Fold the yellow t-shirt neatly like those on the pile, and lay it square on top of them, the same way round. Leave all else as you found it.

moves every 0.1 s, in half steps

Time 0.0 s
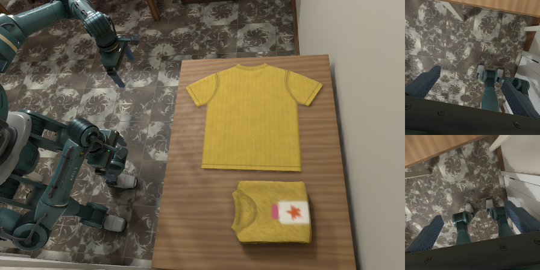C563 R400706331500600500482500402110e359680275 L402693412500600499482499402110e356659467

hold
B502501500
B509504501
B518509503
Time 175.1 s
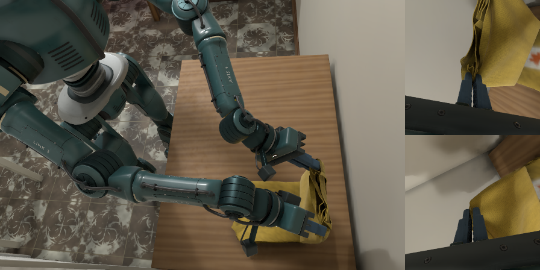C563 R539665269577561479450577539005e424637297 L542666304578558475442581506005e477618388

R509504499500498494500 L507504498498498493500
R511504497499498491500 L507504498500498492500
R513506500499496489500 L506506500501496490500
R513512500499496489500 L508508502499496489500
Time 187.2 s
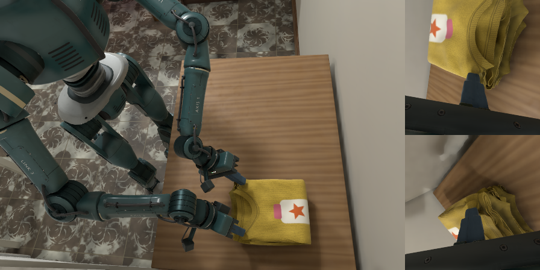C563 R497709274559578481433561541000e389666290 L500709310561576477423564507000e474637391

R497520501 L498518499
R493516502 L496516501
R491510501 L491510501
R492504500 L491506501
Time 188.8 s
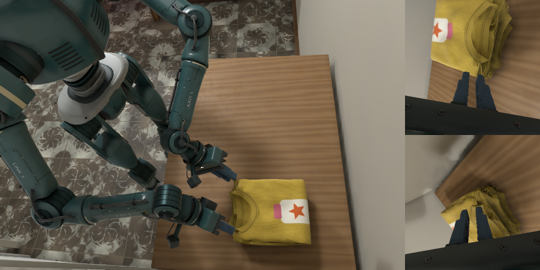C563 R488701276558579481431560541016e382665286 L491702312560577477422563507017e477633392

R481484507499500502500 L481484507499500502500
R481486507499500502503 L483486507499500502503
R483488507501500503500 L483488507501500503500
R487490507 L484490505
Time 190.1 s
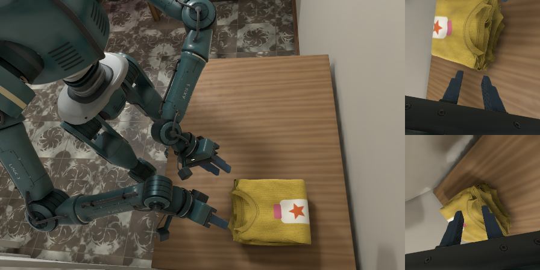C563 R483695279554582481429557541033e379664285 L486696315556579477420559508034e480630396

R488468524501500511500 L492468527501500511500e524476524
R488466526501500511513 L488466530501500511513
R487464527501500511500 L488464532501500511500
R486464531502500513514e521484494 L487466534502500513513
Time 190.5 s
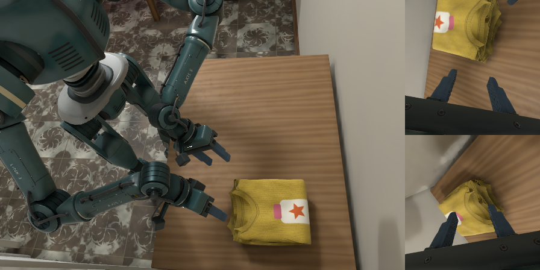C563 R480688284548586481425552541055e383662284 L484689321550583477416553508055e485626401

R488462530502498513500 L488464532502500513500
R490464526501498511511 L488464530501500511511
R488468524501500511500 L490468526501500509500
R489470522501500511505 L493472523501500509505
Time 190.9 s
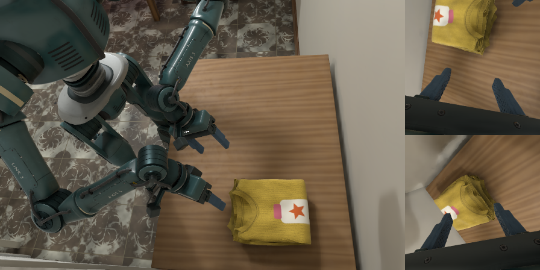C563 R478681290541589482421545541075e387659283 L481681328543587477412546508075e489622408

R492476518501500509500 L494476519501500509500
R495482515 L495482517
R496490507 L497490510
R497496501499500502500
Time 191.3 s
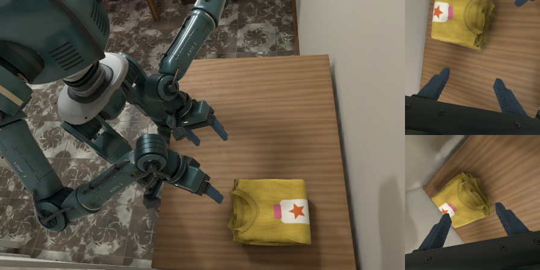C563 R477677293538591483419541541080e390658284 L480677331540589478410542509079e491621411

hold
L500500500499500502500
hold
hold
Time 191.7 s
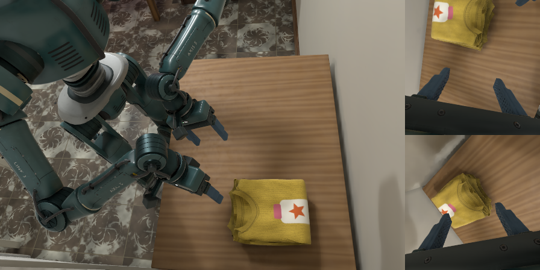C563 R477677293537591482419541541080e391658284 L480677331539589478410542508079e491621411

hold
hold
hold
hold
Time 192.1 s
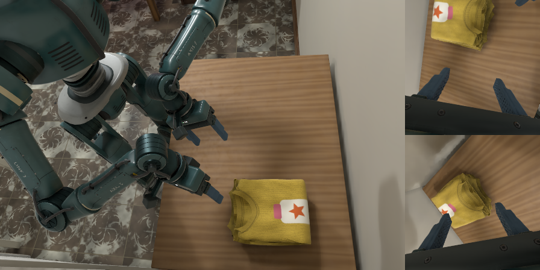C563 R477677293537591482419541541080e391658284 L480677331539589478409542508079e491621411

hold
hold
hold
hold
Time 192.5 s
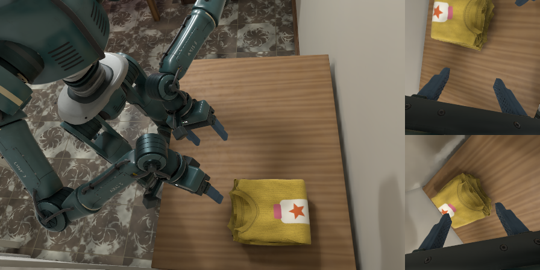C563 R477677293537591482419541541080e391658284 L480677331539589478409542508079e491621411

done
